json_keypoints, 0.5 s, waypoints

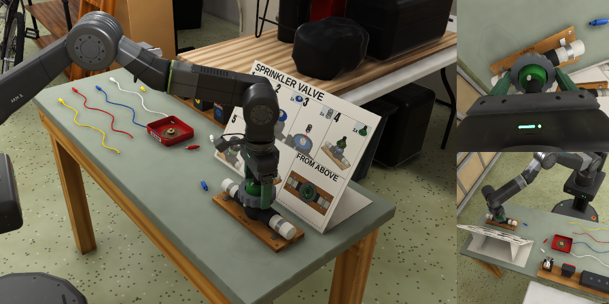R 689 -379 83, 0 0 -100, 11 99 0, 89. Camera 245 -1141 770, 36 75 -55, 90 -44 0
{"arm": {"points": [688.8, -379.2, 203.4, 682.7, -433.2, 83.3, 694.8, -324.8, 83.5]}}

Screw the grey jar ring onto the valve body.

{"arm": {"points": [689.5, -378.7, 203.2, 682.6, -441.0, 83.0, 696.4, -315.7, 83.3]}}
